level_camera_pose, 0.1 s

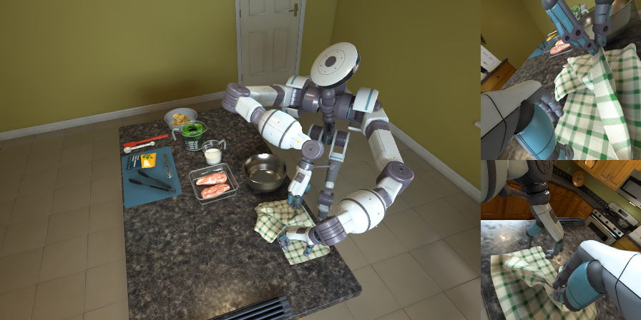R 219 1022 887, 1 100 0, -65 1 -76, 0, tips 22 48 153, 31 65 155, 6 60 153. L 200 1110 723, 0 100 0, 87 0 -49, 60, tips 21 -18 153, 30 -98 154, 6 -99 154. Camera 1156, -2 65 76, 100 3 0
R555756472501600500435501424000t500500500i500500500m500500500 L550777431500600500587500451060t500500500i500500500m500500500

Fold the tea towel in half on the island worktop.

Rt504536483i498473487m501489494 L550781431500600500587500451060
